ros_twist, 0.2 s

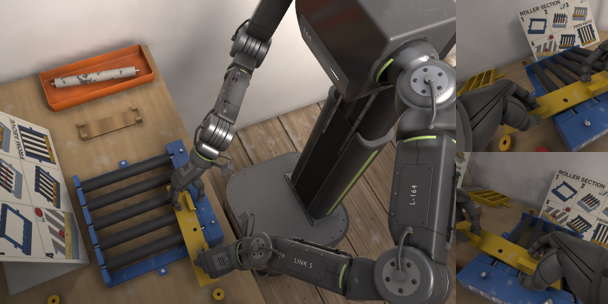R 458 73 884, 3 40 -92, 100 -7 0, 41, tips 13 12 104, 20 66 105, 5 66 106, -8 34 55, -18 33 50. L 466 210 884, 0 -41 -91, -100 0 0, 8, tips 13 -28 104, 20 -47 106, 5 -49 105, -8 -36 47, -19 -35 42. Base. Camera 601 460 1905, -25 -41 -88, -91 41 7

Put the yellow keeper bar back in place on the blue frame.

right_twist: {linear: {x: 0.000, y: 0.000, z: 0.000}, angular: {x: 0.00, y: 0.00, z: 0.00}}
right_gripper: {position: 0.031}
right_thumb: {thumb_x: 0.000, thumb_y: 0.025, thumb_z: 0.000}
right_index: {index_x: 0.000, index_y: -0.025, index_z: 0.000}
right_middle: {middle_x: -0.003, middle_y: -0.033, middle_z: -0.003}
right_ring: {ring_x: 0.000, ring_y: 0.000, ring_z: 0.000}
right_little: {little_x: 0.000, little_y: 0.000, little_z: 0.000}
left_twist: {linear: {x: 0.000, y: 0.000, z: 0.000}, angular: {x: 0.00, y: 0.00, z: 0.00}}
left_gripper: {position: 0.000}
left_thumb: {thumb_x: 0.000, thumb_y: 0.000, thumb_z: 0.000}
left_index: {index_x: 0.000, index_y: 0.000, index_z: 0.000}
left_middle: {middle_x: 0.000, middle_y: 0.000, middle_z: 0.000}
left_ring: {ring_x: 0.000, ring_y: 0.000, ring_z: 0.000}
left_little: {little_x: 0.000, little_y: 0.000, little_z: 0.000}
cmd_vel: {linear: {x: 0.000, y: 0.000}, angular: {z: 0.00}}
